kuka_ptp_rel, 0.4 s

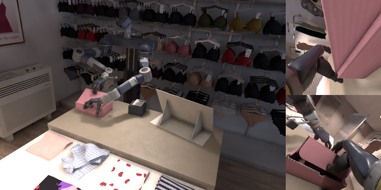R joints 12 87 -117 108 9 -85 115, 512 7 131, 52 4 -85, 85 6 52, 47, tips 15 17 124, 23 79 126, 6 78 125, -10 41 62, -22 40 57. L joints 24 78 -106 44 -24 43 60, 672 66 57, 48 -25 -84, 10 97 -23, 96, tips 15 12 123, 24 -105 124, 7 -106 125, -10 -40 66, -21 -39 60. Torso joints 617. Base. Camera 1718 936 820, -83 -36 -41, -43 90 7

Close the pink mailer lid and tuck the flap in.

R: PTP_REL {A1 0.06, A2 -0.25, A3 0.68, A4 -0.03, A5 1.55, A6 0.34, A7 -0.61}
R: GRIP(30.4)
R: SET_ring({ring_x 0.0, ring_y -0.1, ring_z -1.6})
R: SET_little({little_x -0.1, little_y 0.3, little_z -2.7})
L: SET_index({index_x -0.1, index_y -1.7, index_z 0.2})
